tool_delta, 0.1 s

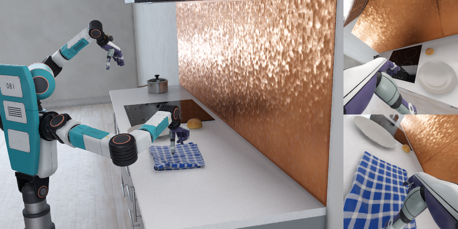R -4 644 1826, 3 100 0, 38 -1 92, 65, tips 15 -10 122, 15 104 118, 6 36 87, -9 31 78, -18 32 70. L -310 301 2175, 0 100 0, -56 0 -83, 93, tips 15 10 122, 21 -103 119, 4 -105 123, -13 -106 119, -28 -102 98. Camera 1615, -1 26 97, 100 5 0

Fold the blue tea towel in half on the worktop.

R510506503502501482499t500500500i500500501m500500500r500500499l500500501 L500500500
